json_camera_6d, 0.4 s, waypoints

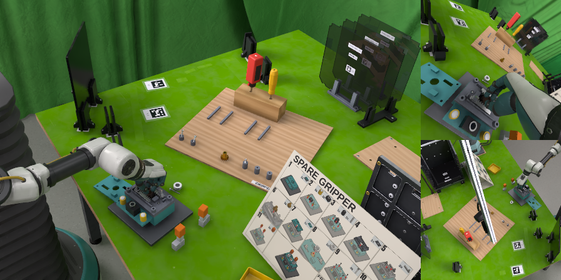R -180 141 1324, -3 76 65, 60 -51 62, 4, tips 15 38 124, 24 57 126, 6 57 124, -10 42 56, -22 42 51. Base. Camera 1088, 3 -75 -66
{"arm": {"position": [-0.180, 0.141, 1.324], "rotation": [-0.800, -0.409, 0.439, 0.600, -0.511, 0.616], "gripper": 0.004, "thumb": [0.015, 0.038, 0.124], "index": [0.024, 0.057, 0.126], "middle": [0.006, 0.057, 0.124], "ring": [-0.010, 0.042, 0.056], "little": [-0.022, 0.042, 0.051]}, "base": [0.000, 0.000, 0.000]}

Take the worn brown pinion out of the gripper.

{"arm": {"position": [-0.179, 0.136, 1.320], "rotation": [-0.800, -0.409, 0.439, 0.599, -0.511, 0.616], "gripper": 0.000, "thumb": [0.017, 0.054, 0.118], "index": [0.022, 0.047, 0.122], "middle": [0.006, 0.051, 0.122], "ring": [-0.010, 0.043, 0.056], "little": [-0.021, 0.041, 0.051]}, "base": [0.000, 0.000, 0.000]}
